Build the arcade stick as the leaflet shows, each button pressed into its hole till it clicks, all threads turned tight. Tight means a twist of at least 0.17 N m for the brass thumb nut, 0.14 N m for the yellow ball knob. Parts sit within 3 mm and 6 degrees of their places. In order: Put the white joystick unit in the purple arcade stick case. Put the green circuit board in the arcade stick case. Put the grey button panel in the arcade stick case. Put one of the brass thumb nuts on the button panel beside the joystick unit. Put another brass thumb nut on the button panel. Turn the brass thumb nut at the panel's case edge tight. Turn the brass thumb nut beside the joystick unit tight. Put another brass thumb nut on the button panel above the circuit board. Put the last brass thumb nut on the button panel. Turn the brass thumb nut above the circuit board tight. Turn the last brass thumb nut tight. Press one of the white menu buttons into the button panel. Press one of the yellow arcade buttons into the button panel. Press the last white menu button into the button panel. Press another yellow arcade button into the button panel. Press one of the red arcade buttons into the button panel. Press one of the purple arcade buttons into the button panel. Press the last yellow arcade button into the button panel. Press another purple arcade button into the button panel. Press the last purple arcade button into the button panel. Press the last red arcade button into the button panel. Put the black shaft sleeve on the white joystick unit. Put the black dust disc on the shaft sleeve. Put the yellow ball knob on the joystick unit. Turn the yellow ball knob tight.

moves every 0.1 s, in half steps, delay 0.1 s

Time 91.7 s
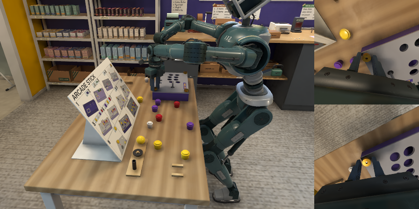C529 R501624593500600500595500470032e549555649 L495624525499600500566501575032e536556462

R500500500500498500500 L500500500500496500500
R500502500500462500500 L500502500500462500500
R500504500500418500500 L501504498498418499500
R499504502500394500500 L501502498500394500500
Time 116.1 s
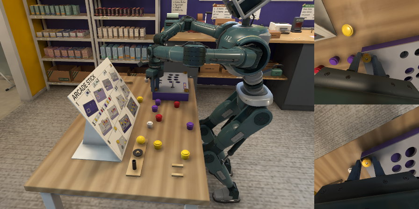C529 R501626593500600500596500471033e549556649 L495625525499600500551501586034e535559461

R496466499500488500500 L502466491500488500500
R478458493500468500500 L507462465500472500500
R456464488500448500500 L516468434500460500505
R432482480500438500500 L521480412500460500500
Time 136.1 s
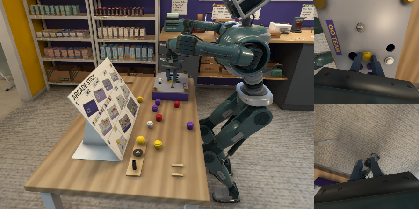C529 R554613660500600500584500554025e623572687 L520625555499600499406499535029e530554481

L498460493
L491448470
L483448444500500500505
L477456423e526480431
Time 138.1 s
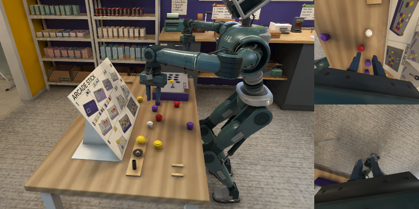C529 R554613660500600500584500554025e623572687 L493614464500600500406500535034e561559431

L481550440
L490550464
L495540483
R500500500 L498524496
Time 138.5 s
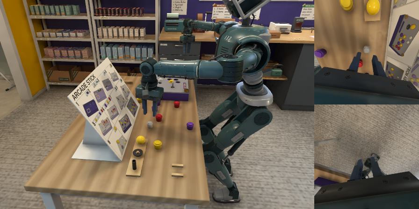C529 R554613660500600500584500554025e623572687 L490624455500600500406500535034e562562431

L500512500
L499504502
hold
hold
hold
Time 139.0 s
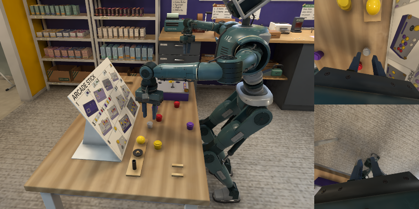C529 R554613660500600500584500554025e623572687 L490626455499600500406500535034e561563431

hold
L500514500
L502530501
L500536500
L500530500
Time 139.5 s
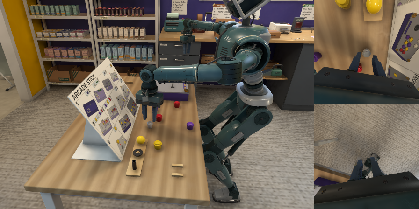C529 R554613660500600500584500554025e623572687 L490631456499600500406500535034e561564431

L500518500
hold
hold
L500500500501500498466
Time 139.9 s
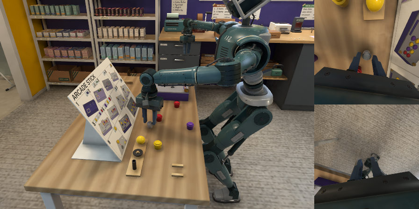C529 R554613660500600500584500554025e623572687 L490633456499600500406500535034e561565431

hold
hold
hold
hold
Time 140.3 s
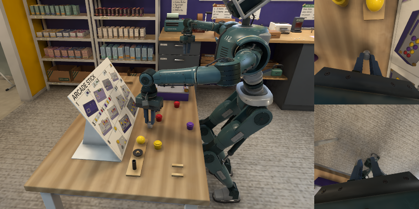C529 R554613660500600500584500554025e623572687 L490633456500600500406500535018e561565431

hold
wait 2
L500482500
L500460503
L502436517
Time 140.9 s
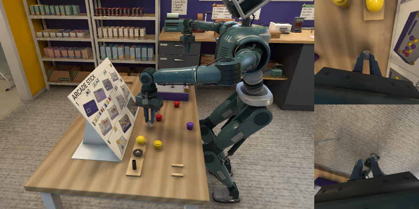C529 R554613660500600500584500554025e623572687 L490629456500600500406500535017e561564431

L504424534
L507428559e487468513
L510444581
L511462595
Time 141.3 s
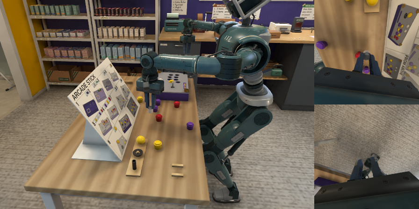C529 R554613660500600500584500554025e623572687 L492615467500600500406500535017e559558433

L512476601500500500500
L512486604
L514494605
L514498605e460482545
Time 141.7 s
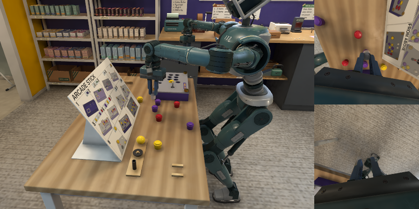C529 R554613660500600500584500554025e622572687 L494611490500600499406500535017e552555440

L514500605
L514500605
L514500605
L512500604
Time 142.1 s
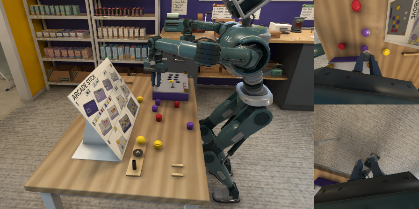C529 R554613660500600500584500554025e622572687 L497611512500600499406500535017e542552452

L512500604
L514502605500500500500e463488576
L512504604e467488581
L512508601
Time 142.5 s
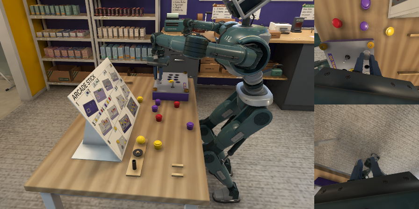C529 R554613660500600500584500554025e622572687 L500611535500600499406500535017e534550468

L511514593
L509520566
L506524538
L502518517
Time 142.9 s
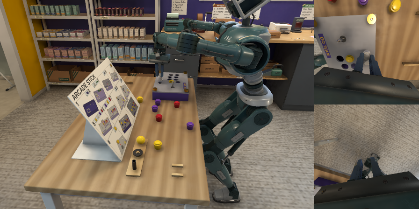C529 R554613660500600500584500554025e622572687 L502616550500600499406500535017e530552480

L501508508
L500502503
hold
hold
hold
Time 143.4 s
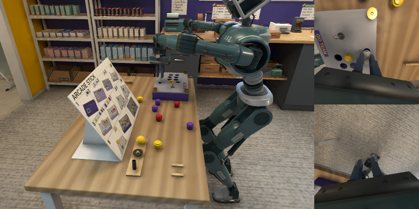C529 R554613660500600500584500554025e623572687 L502617551500600499406500535017e530553481

hold
L498502499
L498506499
L500510500
L500512500
L500512500
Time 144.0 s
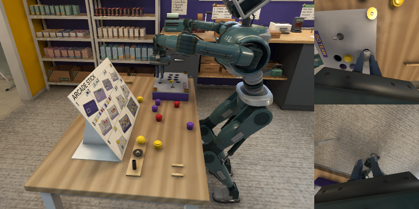C529 R554613660500600500584500554025e623572687 L502618551500600499406500535017e530554481

L500510500
L501510498
L501510498
L500512500
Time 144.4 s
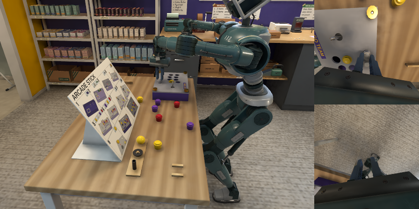C529 R554613660500600500584500554025e623572687 L502620551499600499406500535017e529555481

L500512500
L500510500
L500510500
L500510500
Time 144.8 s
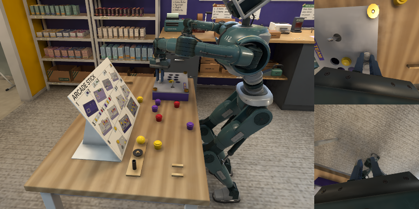C529 R554613660500600500584500554025e623572687 L502623551500600499406500535017e529556481

L500510500
L500510500
L500510500
L500512500
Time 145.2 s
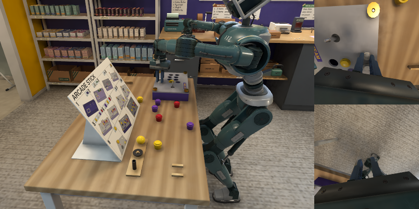C529 R554613660500600500584500554025e623572687 L502624551499600499406500535017e529556481

hold
hold
hold
L498506499500500500510
L498500499500500500507
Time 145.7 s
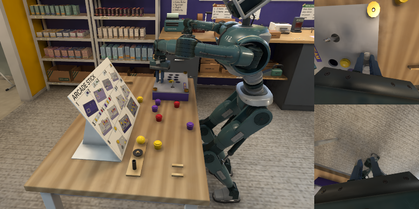C529 R554613660500600500584500554025e623572687 L502624551499600499406500535017e529557482

hold
hold
hold
hold
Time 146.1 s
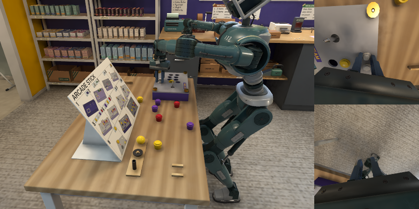C529 R554613660500600500584500554025e623572687 L502625551499600499406500535024e529557481

hold
L500480497
L493464492500502500500
L474462469500506500500
L453470443500510500515
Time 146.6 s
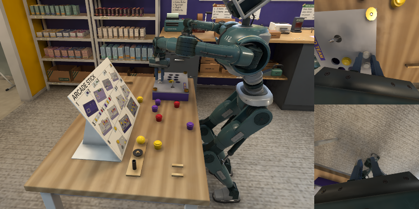C529 R554613660500600499584500554025e623572687 L500619548499600499407500537024e530554479

L441482426500510500500
L437494422500508500500e510500465
L435504421500506500500
L435510421500508500500
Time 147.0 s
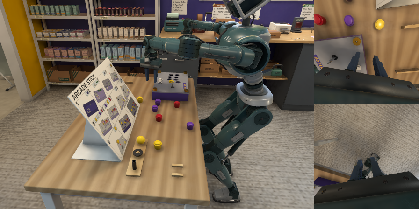C529 R554613660500600500584500554025e623572687 L487617532500600500410500543039e532555471

L438522423500510500500
L446532432499510502500
L466536456499508502500
L483534479499506502500
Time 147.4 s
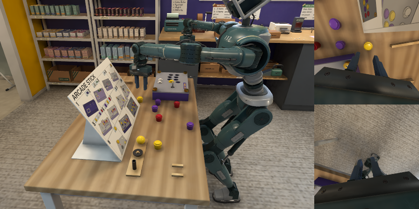C529 R554613660500600500584500554025e623572687 L476623518500600500413500549039e532560468

L493524492500504500500
L497512498500502500500
hold
hold
